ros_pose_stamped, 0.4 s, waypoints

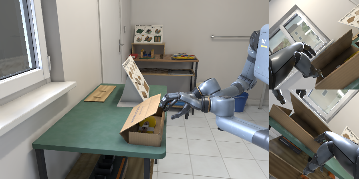R 468 -128 49, 35 -2 -94, 94 4 35, 96, tips 17 -13 122, 29 108 123, 6 112 123, -18 107 121. L 513 58 141, 77 -5 -64, -63 13 -77, 55, tips 17 -11 124, 27 -83 125, 6 -83 125, -16 -83 121. Base. Camera 546 909 489, 13 -95 -29, -99 -13 -1
right_pose: {position: {x: 0.4681, y: -0.1283, z: 0.0490}, orientation: {x: 0.684, y: 0.708, z: 0.116, w: 0.135}}
right_gripper: {position: 0.0960}
right_thumb: {thumb_x: 0.0172, thumb_y: -0.0132, thumb_z: 0.1218}
right_index: {index_x: 0.0293, index_y: 0.1078, index_z: 0.1227}
right_middle: {middle_x: 0.0056, middle_y: 0.1116, middle_z: 0.1233}
right_ring: {ring_x: -0.0180, ring_y: 0.1073, ring_z: 0.1207}
left_pose: {position: {x: 0.5126, y: 0.0575, z: 0.1410}, orientation: {x: -0.589, y: 0.687, z: -0.299, w: 0.305}}
left_gripper: {position: 0.0554}
left_thumb: {thumb_x: 0.0165, thumb_y: -0.0108, thumb_z: 0.1239}
left_index: {index_x: 0.0268, index_y: -0.0827, index_z: 0.1248}
left_middle: {middle_x: 0.0056, middle_y: -0.0828, middle_z: 0.1246}
left_ring: {ring_x: -0.0158, ring_y: -0.0830, ring_z: 0.1212}
base: {forward: 0.0000, left: 0.0000, turn_left: 0.000}

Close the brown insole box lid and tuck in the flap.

right_pose: {position: {x: 0.4681, y: -0.1290, z: 0.0305}, orientation: {x: 0.687, y: 0.713, z: 0.089, w: 0.110}}
right_gripper: {position: 0.0908}
right_thumb: {thumb_x: 0.0173, thumb_y: -0.0133, thumb_z: 0.1217}
right_index: {index_x: 0.0282, index_y: 0.1023, index_z: 0.1250}
right_middle: {middle_x: 0.0056, middle_y: 0.0971, middle_z: 0.1276}
right_ring: {ring_x: -0.0180, ring_y: 0.1071, ring_z: 0.1204}
left_pose: {position: {x: 0.5459, y: 0.0536, z: 0.1502}, orientation: {x: -0.589, y: 0.681, z: -0.304, w: 0.313}}
left_gripper: {position: 0.0377}
left_thumb: {thumb_x: 0.0165, thumb_y: -0.0228, thumb_z: 0.1239}
left_index: {index_x: 0.0258, index_y: -0.0717, index_z: 0.1248}
left_middle: {middle_x: 0.0056, middle_y: -0.0718, middle_z: 0.1246}
left_ring: {ring_x: -0.0148, ring_y: -0.0720, ring_z: 0.1212}
base: {forward: -0.0001, left: 0.0000, turn_left: 0.000}
